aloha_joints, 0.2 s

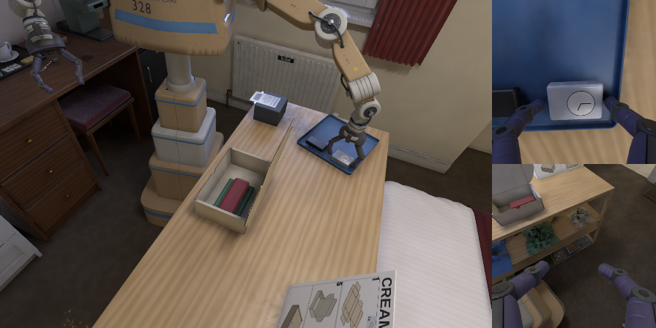R joints 112 62 -116 134 -37 -15 -157, 406 -188 270, 49 50 -71, 68 -73 -4, 67, tips 0 -42 146, 0 41 146. L joints 70 69 -122 41 -46 30 -45, 249 703 21, 0 0 -100, 53 85 0, 82, tips 0 50 146, 0 -48 147. Torso joints 570. Base. Camera 1022 420 736, -68 -6 -73, -17 98 7
[1.224, 1.203, -2.129, 0.720, -0.796, 0.519, -0.791, 0.65, 0.000, 0.050, 0.146, 0.000, -0.048, 0.147, 1.949, 1.075, -2.017, 2.340, -0.642, -0.269, -2.735, 0.53, 0.000, -0.042, 0.146, 0.000, 0.041, 0.146, 0.570, 0.000, 0.000, 0.000]

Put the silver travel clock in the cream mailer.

[1.226, 1.202, -2.132, 0.713, -0.798, 0.525, -0.794, 0.65, 0.000, 0.049, 0.147, 0.000, -0.049, 0.147, 1.949, 1.075, -2.017, 2.340, -0.642, -0.269, -2.735, 0.53, 0.000, -0.042, 0.146, 0.000, 0.041, 0.147, 0.570, 0.000, 0.000, 0.000]
